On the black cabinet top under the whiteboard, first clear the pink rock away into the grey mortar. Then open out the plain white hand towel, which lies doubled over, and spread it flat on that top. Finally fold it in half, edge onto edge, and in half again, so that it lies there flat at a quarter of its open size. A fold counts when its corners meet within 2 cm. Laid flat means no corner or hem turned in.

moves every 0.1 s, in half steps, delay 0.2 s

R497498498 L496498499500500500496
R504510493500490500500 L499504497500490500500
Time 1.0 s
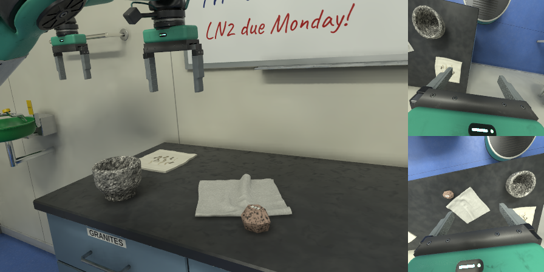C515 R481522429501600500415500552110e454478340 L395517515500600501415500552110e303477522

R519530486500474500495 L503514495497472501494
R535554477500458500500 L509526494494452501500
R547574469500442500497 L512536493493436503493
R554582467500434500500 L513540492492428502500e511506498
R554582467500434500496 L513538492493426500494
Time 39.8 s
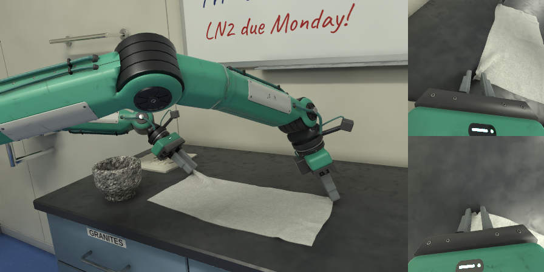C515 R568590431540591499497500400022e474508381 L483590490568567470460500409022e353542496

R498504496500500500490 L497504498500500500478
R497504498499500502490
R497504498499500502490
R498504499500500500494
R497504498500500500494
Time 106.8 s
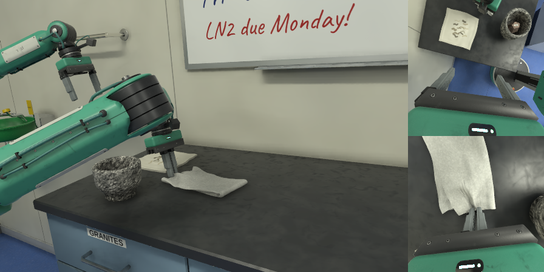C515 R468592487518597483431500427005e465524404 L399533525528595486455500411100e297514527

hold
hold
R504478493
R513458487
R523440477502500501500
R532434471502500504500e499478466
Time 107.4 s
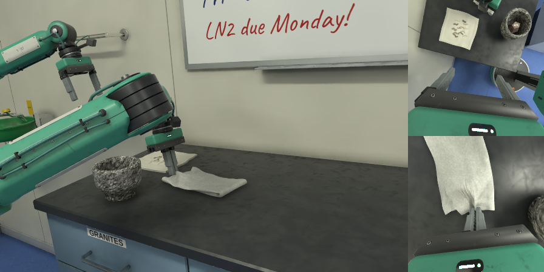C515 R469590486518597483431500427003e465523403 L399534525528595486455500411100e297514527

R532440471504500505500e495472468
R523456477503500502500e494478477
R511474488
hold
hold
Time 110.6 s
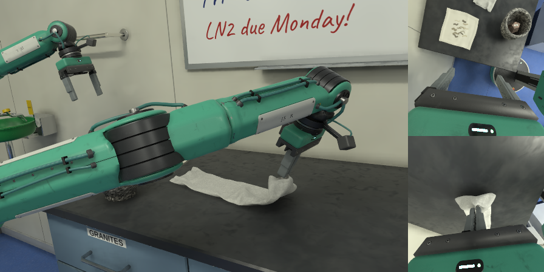C515 R539574427468590530431500427003e472535369 L399533525528595486455500411100e297514527

R517530478501500503500e506522555
R509514487e500510543
R501500496
hold
hold
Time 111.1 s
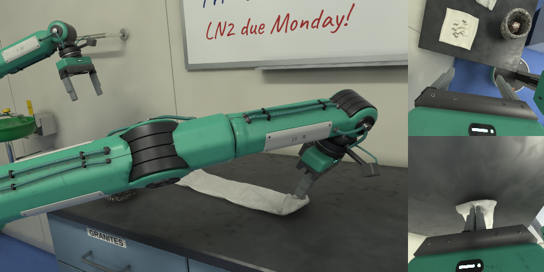C515 R546583421466588532431500427003e474540379 L399533525528595486455500411100e297514527

hold
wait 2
R491498499
R489498498
hold
hold
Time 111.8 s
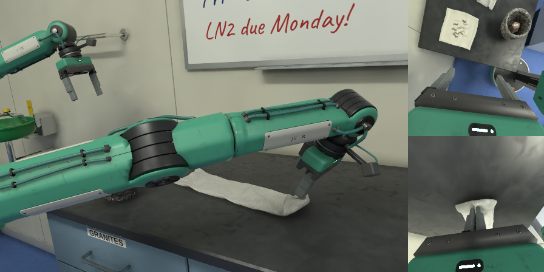C515 R545583422466588532431499427003e474540379 L399533525528595486455500411100e297514527

hold
R496498499500500500527
hold
hold
hold
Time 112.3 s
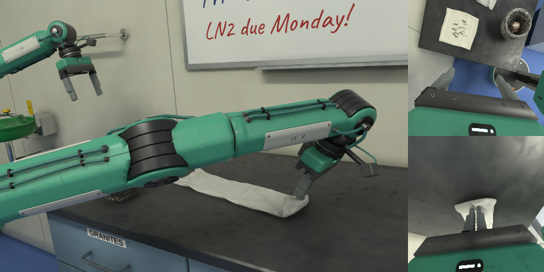C515 R545583421466588532431499427015e474540378 L399533525528595486455500411100e297514527

R497490498499500497500
R504472491496500492500
R508458488489500488511
R503450492482500483500
R498454496479500478517
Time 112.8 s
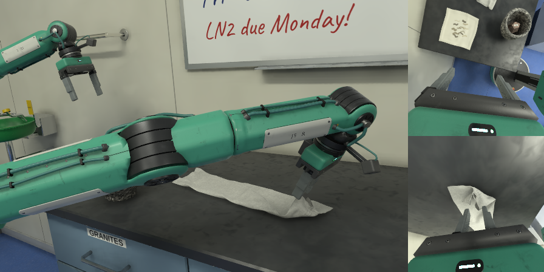C515 R546582421467589531431500427030e474539379 L399533525528595486455500411100e297514527

R495462497478500475500
R492472502478500475518
R489476505476500474500
R488476507475500476516
R488474507477500477500
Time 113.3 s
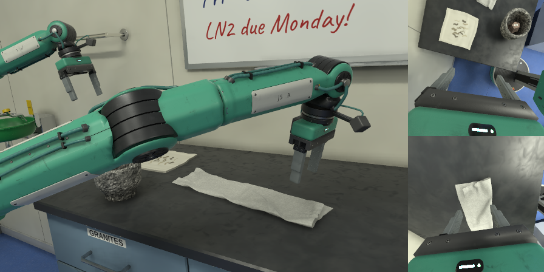C515 R547571420485598515431500427067e470526373 L399533525528595486455500411100e297514527

R489476505480498479509
R491480503485498483500e487472505
R493486503491500489500
hold
R497498498498500499500
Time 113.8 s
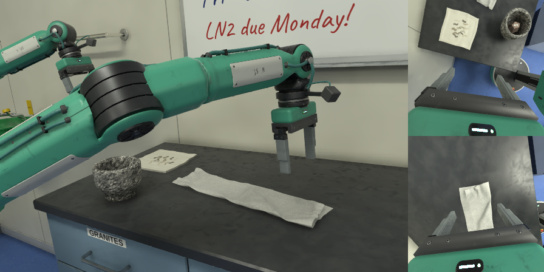C515 R545565421508599493431500427101e465516369 L399533525528595486455500411100e297514527

R497498498
hold
hold
hold
hold
R498496499
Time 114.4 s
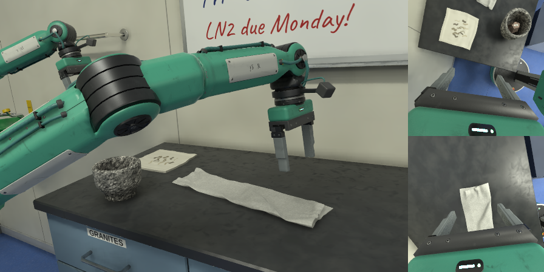C515 R545564421510599490431500427101e465515370 L399533525528595486455500411100e297514527

R500496500
hold
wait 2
R508516496498500499482
R519540493497500498460
R534562492496500495464
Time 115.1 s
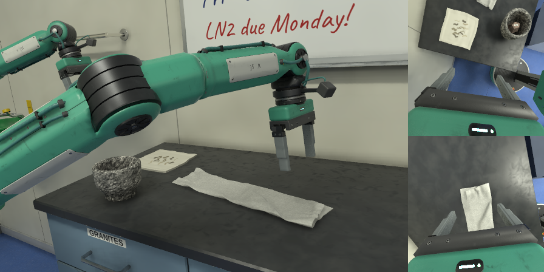C515 R545564422510599490431500427101e465515370 L399533525528595486455500411100e297514527

R541574489494500494467
R536568490494500494500
R524556492496500495500
R511540495
R502532497
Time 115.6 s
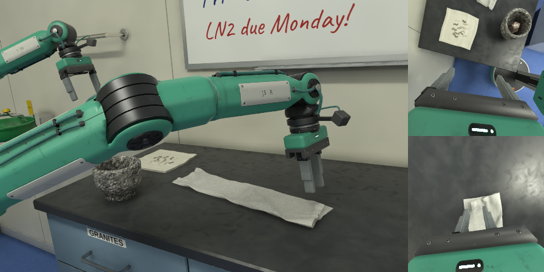C515 R555581420514598486431499427032e469523376 L399534525528595486455500411100e297514527

R498528499
R497526501
R496514499
hold
hold
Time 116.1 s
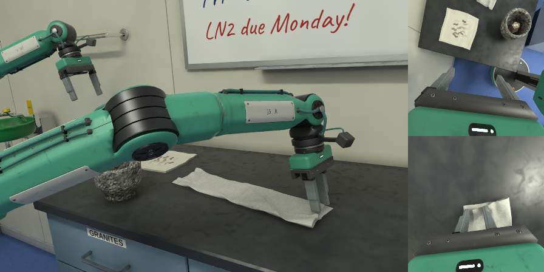C515 R557592419515598485431499427032e471527376 L399533525528595486455500411100e297514527

hold
hold
R498494499488500511500
R498492499478500519500
R495494504485500514500
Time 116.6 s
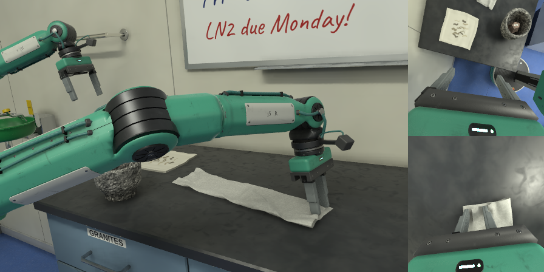C515 R557592419515598485431499427032e471527376 L399533525528595486455500411100e297514527

R496496499
hold
R495496497498500499500
hold
R496498502500500500500
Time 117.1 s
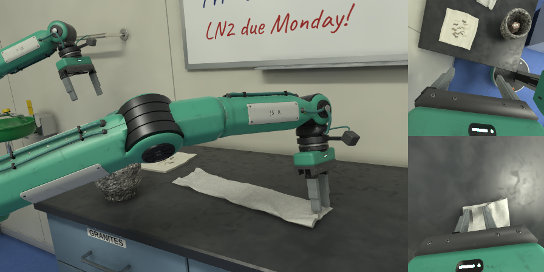C515 R557591419505597476432486428032e471532388 L399533525528595486455500411100e297514527

hold
hold
hold
R497498498500500500492
R493500496
R490500493500500500492
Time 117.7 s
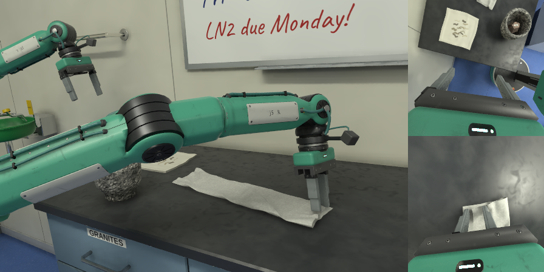C515 R557592420505597475432485428032e471532389 L399533525528595486455500411100e297514527

R490498490
R491498492501500498492
R492498494504500493492
R492498497510500490495
R493498496513500487500
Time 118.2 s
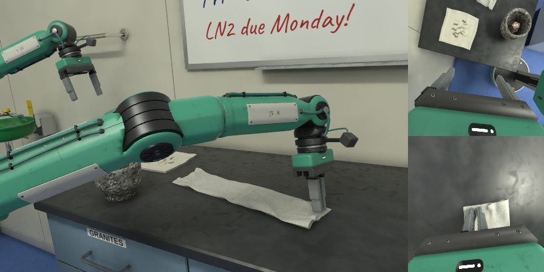C515 R556592418505597475432486428007e471531385 L399533525528595486455500411100e297514527

R495500497513500487500e496486459
R497498498510500492500
R497498501
R497500501500500500500
R497498501
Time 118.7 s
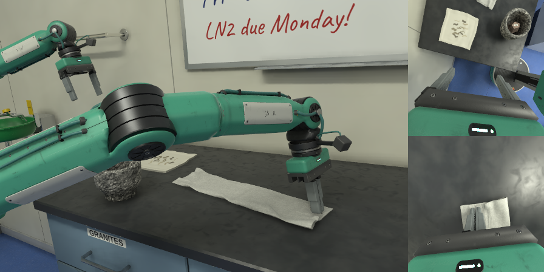C515 R555592417515598485431500427002e470526373 L399533525528595486455500411100e297514527

hold
hold
R498478499
R502456501
R504442508
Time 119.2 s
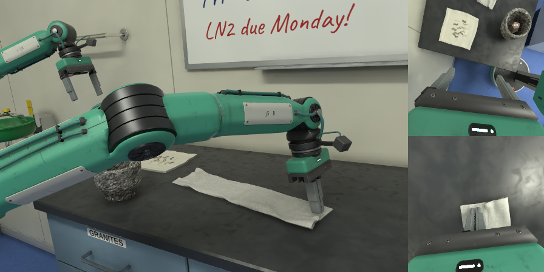C515 R555592418515598485431500427002e470526373 L399533525528595486455500411100e297514527

R505444511
R509478511
R516516508
R514534505
R506534502
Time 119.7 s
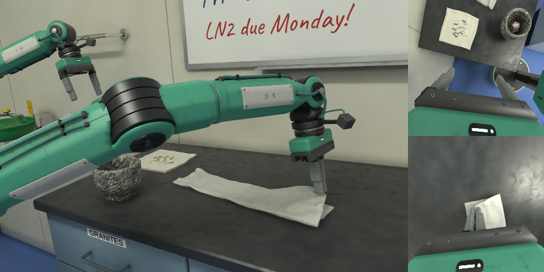C515 R557582420515598485431499427002e469524378 L399533525528595486455500411100e297514527

R502528501
R500524500
R498514499
hold
hold
